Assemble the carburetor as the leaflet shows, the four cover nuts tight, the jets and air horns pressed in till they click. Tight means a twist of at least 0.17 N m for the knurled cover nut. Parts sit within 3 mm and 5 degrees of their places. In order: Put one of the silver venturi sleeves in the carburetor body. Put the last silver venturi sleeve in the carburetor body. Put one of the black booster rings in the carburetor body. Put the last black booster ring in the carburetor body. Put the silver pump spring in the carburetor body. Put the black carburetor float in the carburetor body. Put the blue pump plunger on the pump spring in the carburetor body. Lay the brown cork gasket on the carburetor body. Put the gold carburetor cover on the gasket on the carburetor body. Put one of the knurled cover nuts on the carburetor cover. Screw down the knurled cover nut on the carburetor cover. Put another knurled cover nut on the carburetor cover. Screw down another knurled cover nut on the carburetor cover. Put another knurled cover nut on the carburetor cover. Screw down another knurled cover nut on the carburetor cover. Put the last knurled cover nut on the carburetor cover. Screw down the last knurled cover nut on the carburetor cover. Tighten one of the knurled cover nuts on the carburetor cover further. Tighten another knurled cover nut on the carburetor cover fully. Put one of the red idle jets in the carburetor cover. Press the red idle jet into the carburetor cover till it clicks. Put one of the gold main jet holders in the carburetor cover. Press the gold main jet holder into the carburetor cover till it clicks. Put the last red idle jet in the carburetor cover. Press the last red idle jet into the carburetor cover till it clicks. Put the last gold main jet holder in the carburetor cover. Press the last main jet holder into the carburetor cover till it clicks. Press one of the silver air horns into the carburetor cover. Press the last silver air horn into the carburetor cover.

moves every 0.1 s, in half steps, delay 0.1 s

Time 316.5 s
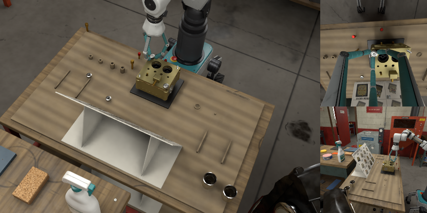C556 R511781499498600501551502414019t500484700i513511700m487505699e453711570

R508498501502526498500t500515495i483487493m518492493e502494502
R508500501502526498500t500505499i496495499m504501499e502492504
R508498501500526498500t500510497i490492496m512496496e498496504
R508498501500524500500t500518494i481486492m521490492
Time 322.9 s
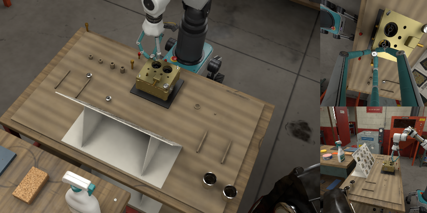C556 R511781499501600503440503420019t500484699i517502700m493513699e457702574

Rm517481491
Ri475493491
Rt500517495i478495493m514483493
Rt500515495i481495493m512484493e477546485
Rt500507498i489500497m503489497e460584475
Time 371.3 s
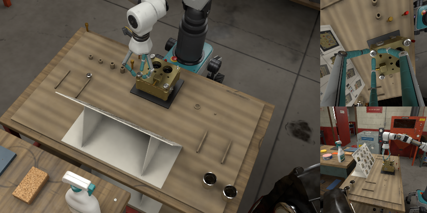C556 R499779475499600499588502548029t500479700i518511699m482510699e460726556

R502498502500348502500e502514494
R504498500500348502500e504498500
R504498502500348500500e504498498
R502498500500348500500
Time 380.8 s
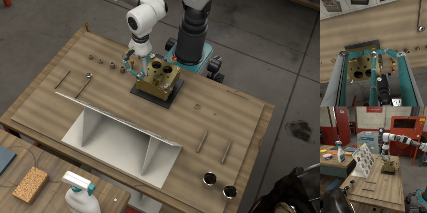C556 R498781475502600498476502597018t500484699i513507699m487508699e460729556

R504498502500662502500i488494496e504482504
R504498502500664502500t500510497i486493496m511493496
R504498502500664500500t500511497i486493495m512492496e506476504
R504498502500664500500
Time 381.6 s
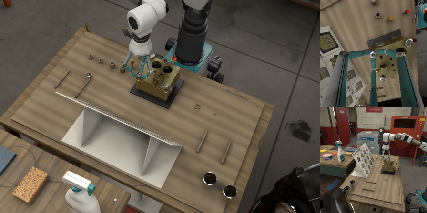C556 R499781475498600499600502504017t500485699i512507699m486507699e461721558

R504498500500664500500e514470503
R504498500500664500500
R502498500500666500500e514470505
R502498500500666500500
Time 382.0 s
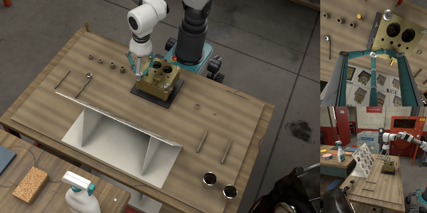C556 R500781474498600501566503424017t500485699i512507699m486507699e463716559

R502498500500666500500e516466507
R500498500500666500500
R500498500500664500500e522464507
R500498500500664500500
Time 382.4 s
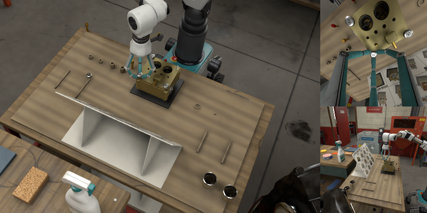C556 R500781473500600503481503402017t500485699i512508699m486508699e466710560

R500498500500664500500e524466504
R500498502500666500500
R500498502500666502500e532462506
R500498502500666502500
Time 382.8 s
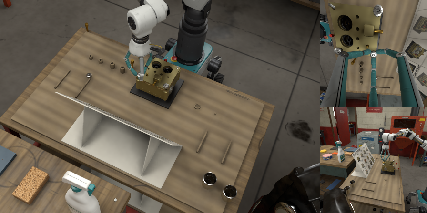C556 R499781473502600502411503454017t500485699i513508699m487508699e470704562

R502498502500664502500e540460505
R502496502500656500500t500508497i490494496m509495496
R502494502498616500500t500503499i497498499m503498499
R502490502500560500500t500499500i501500500m499500500
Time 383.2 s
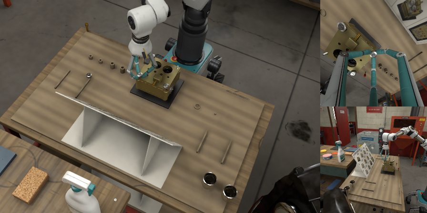C556 R498781474503600500408503538018t500485699i513507699m487508699e475698563

R500486502500482500500t500499500i501501500m499500500e498506496
R500486502500416502500t500498500i501501500m498500500e482522495
R502488502500370500500t500498500i501501500m498501500e471534492
R502494502500350500500t500498500i502502500m498502500e465544488
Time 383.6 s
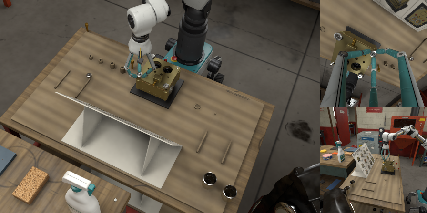C556 R498780474503600500405502530022t500482699i515508699m485508700e474699563

R504496500500342500500
R504498500500342500500i502501500m499501500e471546486
R502498500500340500500m499500500
R502498500500340500500t500499500m499500500e475546488
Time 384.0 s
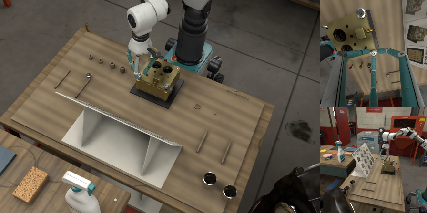C556 R498779473502600502415503448027t500480699i517510699m483510700e468705561

R502498502500340500500
R502498502500340500500e479540489
R502498502500340500500
R504498500500340500500e487540487
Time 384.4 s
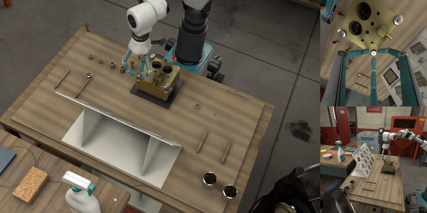C556 R499779473500600502485502401028t500479699i517510699m482510700e465712560

R504498500500340500500
R502498502500340500500e489538487
R502498502500340500500
R502498502500340500500e493532488
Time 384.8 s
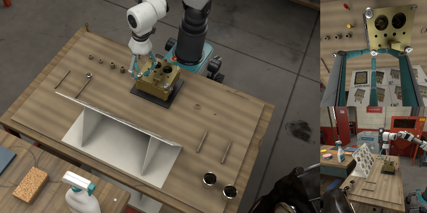C556 R499779474498600501567502425028t500479699i517510699m482510700e462717559

R502498502500340500500
R504498502500340500500e495530490
R504498502500340500500
R504498500500340500500e499526490
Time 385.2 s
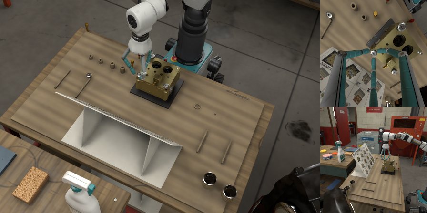C556 R499779475498600500600502503028t500479699i517510699m482510700e461722557

R504498500498340500500
R504498502498340500500
R504500502498340500500e497528490
R502500500500348502500
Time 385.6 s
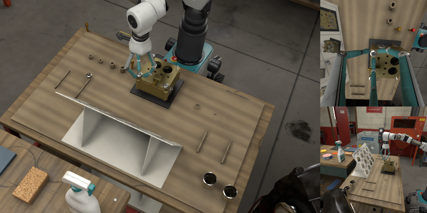C556 R499779475500600498562502579028t500479699i517510699m482510700e460726556

R502504500500388500500
R502510502t500502500i498499500m503498500
R502512502t500504500i496498500m505497500
R502506500t500504500i496498500
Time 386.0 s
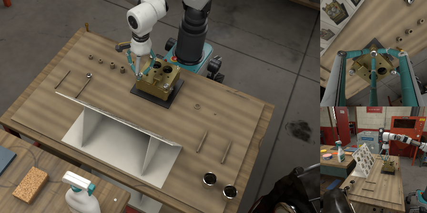C556 R498781475501600498509502600025t500480699i516509699m484509700e460729555

R504500500t500504500i496498500m501500500
Rt500502499i497498499m504498498
Rt500505498i493495497m509494497
Rt500505498i491495496m510493496
Rt500506498i491495496m510493496
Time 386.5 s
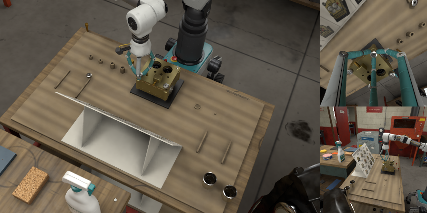C556 R498781475501600498507502600018t500484699i514507699m487508699e460729555

hold
Ri490495496
Rt500506498m510493496
R502498500500508502500
R502498502500544502500i489495496m511493496e502492502
R504496502500588502500t500507498m511492496
R502496502500622500500
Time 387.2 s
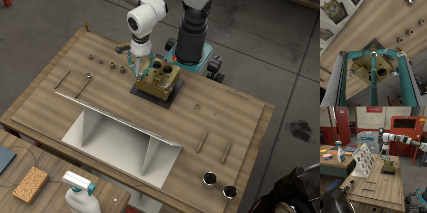C556 R498781475500600498525502597018t500484698i513507699m487508699e460728556

R502498502500640500500i488495496e504482502
R502498500500646500500
R504496500500648500500m512492496e506474506
R502496500500648500500t500508498i487494496
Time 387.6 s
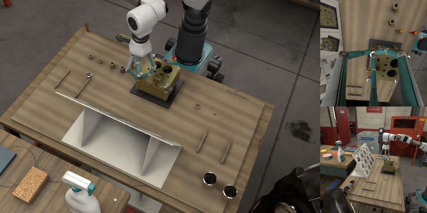C556 R499781475499600499585502552018t500484698i513508699m487508699e460725557

R502496500500648500500i486494495m513491495
R502496502500648502500e506482504
R504498500500648502500e510476503
R504496500500650502500t500508497
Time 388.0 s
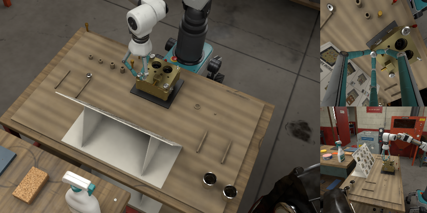C556 R500781475498600500597502474018t500484699i513508699m487508699e461721558

R504496500500650500500e510474505
R502496500500650500500
R502496502500648500500e512472505
R502498502500648500500t500508498i490494496m510494496
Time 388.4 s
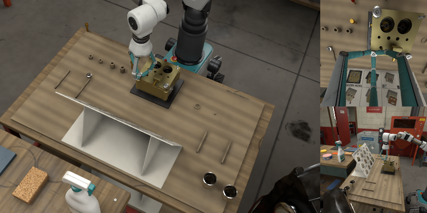C556 R500781474498600502547503412011t500487698i509508698m490505698e463716559

R502498504500640500500t500505499i494494498m508496497
R502500504500604500500t500501500i501497500m500501500e506486504
Rt500496501i505500501m495503501
Rt500494501i507502501m493503501
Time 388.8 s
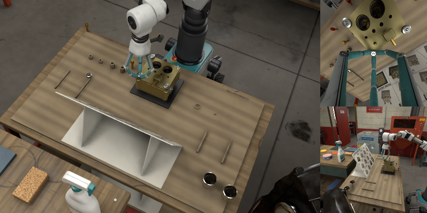C556 R499781473500600502487502401016t500485698i511509698m488509698e464713560

R508502501500508500500
Rt500498500m497501500
R504498500500496500500t500497500i504501500m497502500
R504496496500466500500t500494500i506502500m494504500
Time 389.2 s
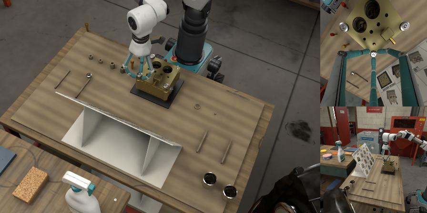C556 R499781473500600503484503401027t500479699i517511699m483510699e464713560

R505498492500432500500t500497501i504501501m497502501e505518486
R507498487500406500500t500494501i506503501m494504501e507524482
R509498487500400500500t500493500i506504500m494504500e509526479
R507498489500424500500
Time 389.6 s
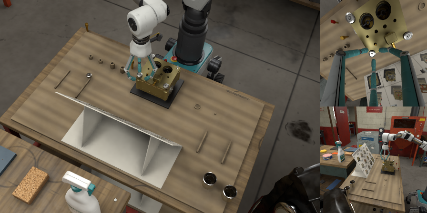C556 R500781472499600503525503403044t500471700i525514700m475515700e465715558

hold
Rm499500500
hold
hold
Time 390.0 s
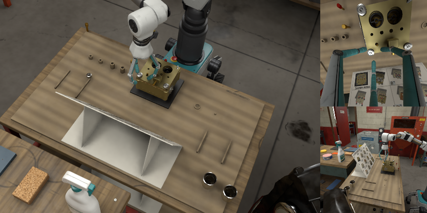C556 R501781471499600502543503410050t500469699i527516699m473516699e465717557

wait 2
Rt500503500i498499500m502499500
Rt500505500i496498500m504498500
Rt500505500i496498500
Rt500505500i496497500m504498500
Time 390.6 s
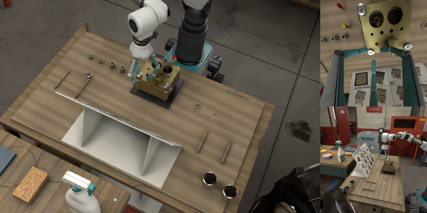C556 R500781471499600502543503410042t500473700i524514699m476514699e465717557

Rt500505500i497497500m504498500
Rt500505500i497498500m504498500
Rt500506499i496498500m504498500
Rt500506499m503498500
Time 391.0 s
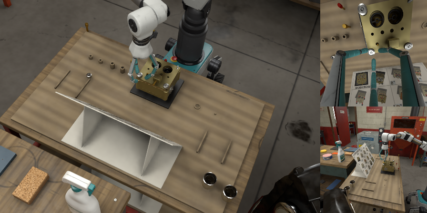C556 R500781471499600502543503410032t500476700i519511699m481511699e465717557

Rt500501499i496498500m503498500
Rt500501500i497498501m503498501
Rt500501500i497498500m503498500
R506498502t500501500i496498500m504497500
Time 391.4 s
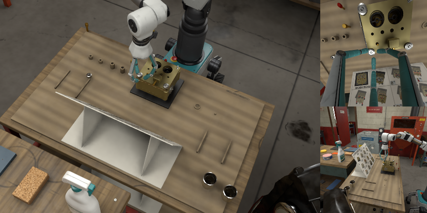C556 R500781471499600502543503410026t500476700i515509700m485509700e465717557

Ri495497500m505497500
Rt500501500
Ri496497500m504498500
Ri495497500m505497500
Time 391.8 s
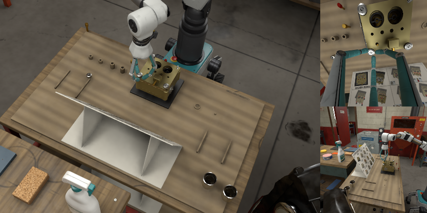C556 R500781471499600502543503410019t500476700i510506700m490506700e465717557

hold
Ri495497500m505497500
Ri495497500m505497500
Rt500509497i492495496m508495496
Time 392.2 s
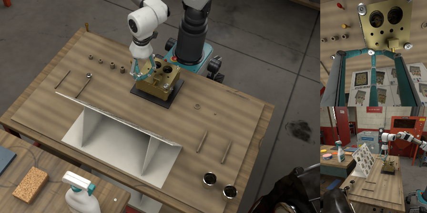C556 R500781471499600502543502410012t500475700i505504700m495504700e465717557

Rt500522493i478486488m522487488
Rt500533488i467479479m535480479
Rt500535487i466477479m536479478
Rt500533487
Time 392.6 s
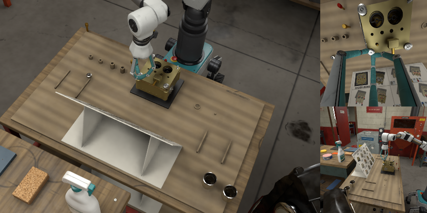C556 R500781471499600502543502410008t500479699i495507696m498499698e465717557

Ri473475481
hold
Ri480468480
Rt500532488
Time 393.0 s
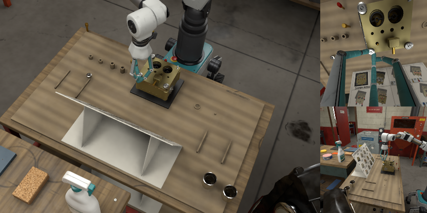C556 R500782471499600503543503410016t500480698i485515696m502501697e465717557

hold
hold
hold
hold
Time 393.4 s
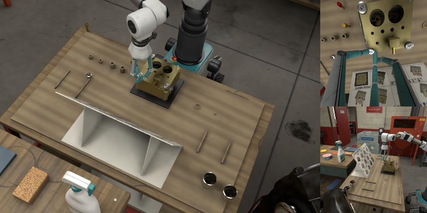C556 R500782471499600503543503410024t500481698i484513695m515500692e466717557

Rt500532488m517481485
R510492505498508502500t500498502i517493506m477506512
R512490495496516500500t500498503
R512492493496522502500t500499502
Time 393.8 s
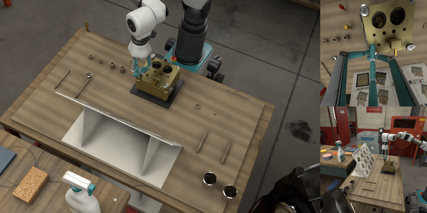C556 R499781472499600502540503408020t500481700i487497695m512486690e465716557

R514498497498524500500t500504499i510501503m490513508
R518506499500524500500t500518493i491488493m506502499
R518506499500526500500t500531488i478480484m519494491
R518506499500526500500t500536485i473478479m525491486
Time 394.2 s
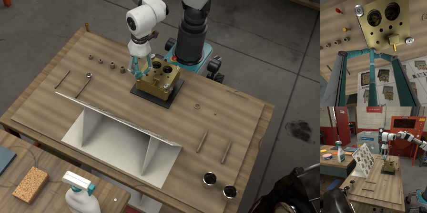C556 R499780472498600503528503404019t500484699i487497693m514488690e466716557

R516504497498526500500i479484484m519494489
R515498491498526498500i489492491m504502499
R506500498500500500500t500526489i495495496m496507506
Ri494491495m496508508
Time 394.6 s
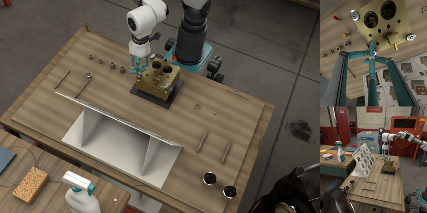C556 R499781473498600504516504401043t500489697i471487683m533477677e466716557

Ri498495498m495506506
Rm497506504
R509496491498498500500t500522491
hold
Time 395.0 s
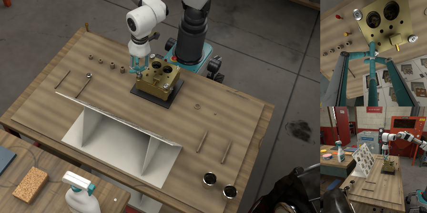C556 R498781474498600504521505402039t500492695i471488684m532478678e465716557

Ri498494496
hold
hold
R511492491496500498500t500521491
R515486491494500496500t500514495i505498502m490509509
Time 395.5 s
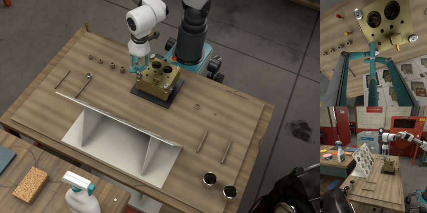C556 R497781474497600504521504402037t500496694i471488683m533478678e465716558

R517482489t500502501i510501506m485512512
R509474491t500494504i514502508m482512513
R510468493t500493504i513501507m482512512
R510472493t500496502i509500504m484511510
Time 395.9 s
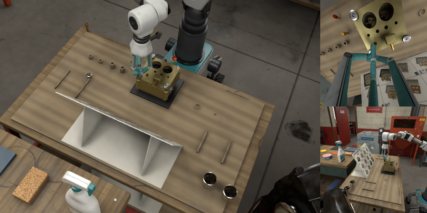C556 R500778471499600502521502402019t500500694i481496691m525485685e466715557

R508480493t500491502i515503504m478514510
Rt500481503i529511506m468520511
Rt500475503i534514504m461524510
Rt500482502i528510502m466521507
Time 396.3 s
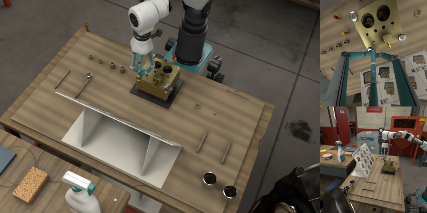C556 R501775470499600502521502402006t500482698i506508699m499499696e467714557

Rm481511502
hold
Rt500499500i502501500
hold
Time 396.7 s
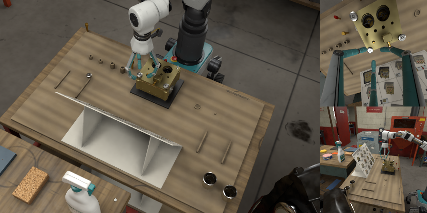C556 R501775470499600501521502402049t500469700i527516699m473515700e467714557

hold
R504498502
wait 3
R498508504
R494518506
R494526506e490510501
R496526504
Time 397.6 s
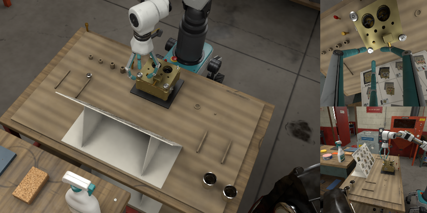C556 R500777471499600502521502402050t500469700i527516699m473515700e466715557

R500522502
R502516500
R502512500
hold
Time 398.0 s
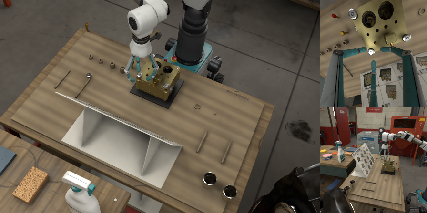C556 R500781471499600502521502402050t500468700i527516699m473515700e465716558

hold
Rt500503500i498498500m503499500
Rt500505500i496497500m505498500
Rt500505500m505497500
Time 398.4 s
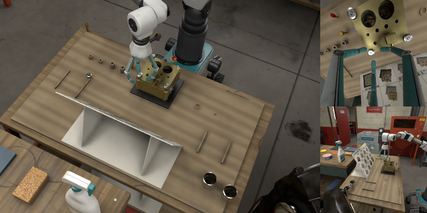C556 R500781471499600502521502402044t500472700i525514699m476514700e465716557

Rt500505500i496498500m504497500
Rt500505500i496498500m504497500
Rt500506500i496498500m505497500
Rt500506500i496498500m505498500
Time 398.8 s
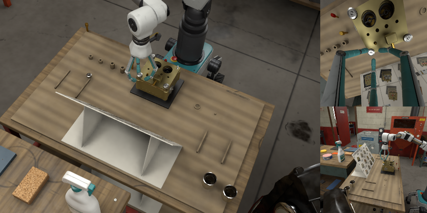C556 R500781471499600502521502402032t500476700i520511699m481511700e465716558

Rt500501500i496498500m505498500
Ri496498500m505497500
Ri496498500m504497500
Rt500501499i496498500m504497500
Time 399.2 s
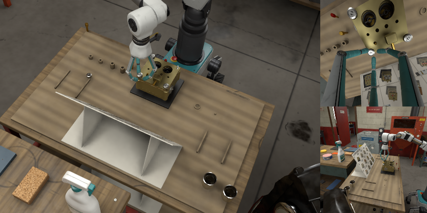C556 R500781471499600502521502402024t500476700i515509699m487507700e465716557

Ri496498500m504497500
Ri496498500m505498500
Rt500501500i496497500m505498500
Ri496497500m505498500
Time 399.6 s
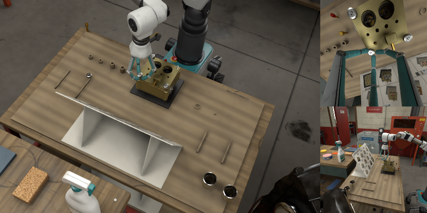C556 R500781471499600502521502402016t500476700i510506699m493504700e465716557

Ri496497500m504497500
Ri496498500m504497500
Rt500501500i496498500
Ri495497500
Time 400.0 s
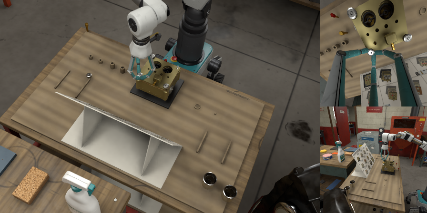C556 R500781471499600501521502402010t500476700i506504700m497502700e465716557

Rt500509497i492495496m509494495
Rt500516495i484490492m518489491
Rt500516495i485490492m518489491
Rt500517496i484489492m519489491
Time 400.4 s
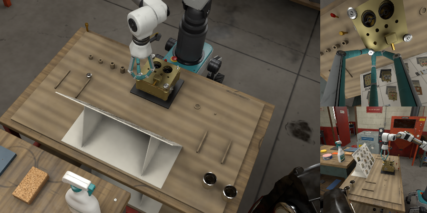C556 R500781471499600501521502402007t500477699i501505698m498500700e465716557

Rt500519495i483486491m522489489
Rt500520494i482485490m524487487
Rt500520493i482484489
hold
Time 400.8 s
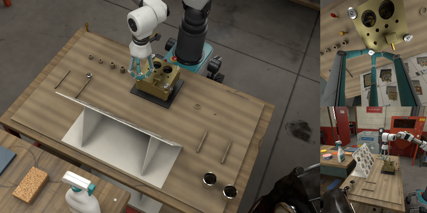C556 R500781471499600502521502402005t500478699i499505698m499501699e465716557

hold
Rt500520494i482485490
hold
hold
